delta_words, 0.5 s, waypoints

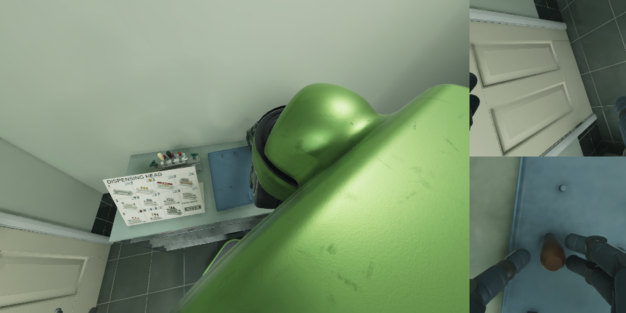R 120 872 692, 3 100 -5, 50 -5 -86, 33, tips 0 -25 146, 12 24 147, -12 24 147. L -571 809 -163, -65 71 28, 65 71 -27, 126, tips 0 75 145, 12 -74 147, -12 -74 147. Base. Head -52 55. Camera 919, 0 82 57, 100 0 0

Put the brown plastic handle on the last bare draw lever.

R right 2 near 1 tipaway 1 close 9t500505500i500495500m500493500 L left 1 down 1 B500500500 E500500
